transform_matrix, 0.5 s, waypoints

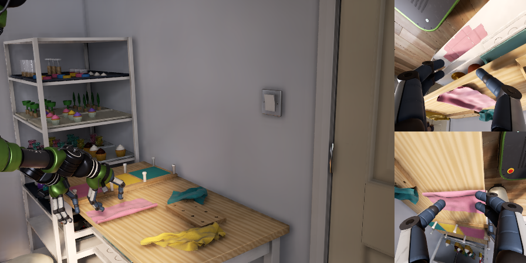R 379 -108 872, 35 24 -90, -93 20 -31, 56, tips 0 -37 145, 12 36 146, -12 36 146. L 298 63 786, 26 -22 -94, 74 67 4, 59, tips 0 39 145, 12 -37 147, -12 -38 146. Base. Camera -134 -1303 1383, 59 78 -21, 80 -60 -3
right matrix: -0.106 -0.930 0.353 0.379 -0.950 0.200 0.240 -0.108 -0.293 -0.310 -0.904 0.872; gripper: 0.056; thumb: 0.000 -0.037 0.145; index: 0.012 0.036 0.146; middle: -0.012 0.036 0.146
left matrix: -0.622 0.739 0.257 0.298 0.707 0.672 -0.221 0.063 -0.336 0.044 -0.941 0.786; gripper: 0.059; thumb: 0.000 0.039 0.145; index: 0.012 -0.037 0.147; middle: -0.012 -0.038 0.146
base: 0.000 0.000 0.000

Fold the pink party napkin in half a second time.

right matrix: -0.080 -0.932 0.353 0.371 -0.954 0.175 0.244 -0.086 -0.289 -0.318 -0.903 0.855; gripper: 0.036; thumb: 0.000 -0.027 0.144; index: 0.012 0.027 0.146; middle: -0.012 0.027 0.146
left matrix: -0.422 0.856 0.299 0.313 0.843 0.491 -0.217 0.055 -0.332 0.160 -0.929 0.819; gripper: 0.046; thumb: 0.000 0.028 0.144; index: 0.012 -0.028 0.146; middle: -0.012 -0.029 0.146
